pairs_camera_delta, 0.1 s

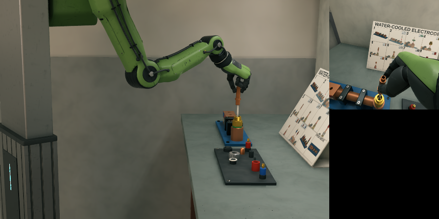R 268 -72 1999, 2 79 61, 100 3 -8, 3, tips 15 35 124, 16 60 125, 7 45 64, -10 42 56. Base. Camera 560, 1 -98 -22

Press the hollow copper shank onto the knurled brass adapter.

position x=+0 y=+20 z=+5 rotation rx=+0.3 ry=+0.1 rz=-0.2 grip=-3 thumb thumb_x=+1 thumb_y=+10 thumb_z=-3 index index_x=+1 index_y=-8 index_z=-2 middle middle_x=+0 middle_y=-1 middle_z=+0 ring ring_x=+0 ring_y=+0 ring_z=+1 | base forward=+0 left=+0 turn_left=+0.0
